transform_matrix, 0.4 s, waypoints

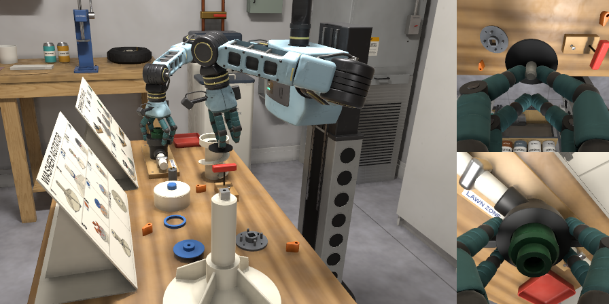R 493 -119 88, 0 -1 -100, 68 -73 0, 63, tips 19 -38 131, 19 41 131, -19 40 131, -19 -38 131. L 372 319 230, -21 0 -98, 0 -100 0, 7, tips 19 9 130, 19 -14 131, -19 -7 130, -19 4 130. Base. Camera 635 1230 568, -26 -89 -37, -96 27 2
right matrix: 0.731 0.682 -0.002 0.493 0.682 -0.731 -0.008 -0.119 -0.007 0.004 -1.000 0.088; gripper: 0.063; thumb: 0.019 -0.038 0.131; index: 0.019 0.041 0.131; middle: -0.019 0.040 0.131; ring: -0.019 -0.038 0.131
left matrix: 0.979 0.001 -0.205 0.372 0.001 -1.000 0.001 0.319 -0.205 -0.001 -0.979 0.230; gripper: 0.007; thumb: 0.019 0.009 0.130; index: 0.019 -0.014 0.131; middle: -0.019 -0.007 0.130; ring: -0.019 0.004 0.130
base: 0.000 0.000 0.000

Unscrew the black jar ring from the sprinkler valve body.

right matrix: 0.147 0.989 -0.003 0.495 0.989 -0.147 -0.003 -0.119 -0.003 -0.002 -1.000 0.089; gripper: 0.048; thumb: 0.018 -0.006 0.123; index: 0.020 -0.009 0.113; middle: -0.018 -0.010 0.112; ring: -0.018 0.010 0.112
left matrix: 0.978 0.001 -0.206 0.372 0.002 -1.000 0.002 0.319 -0.206 -0.002 -0.978 0.230; gripper: 0.000; thumb: 0.019 0.003 0.128; index: 0.019 -0.004 0.127; middle: -0.019 0.001 0.126; ring: -0.019 -0.004 0.126
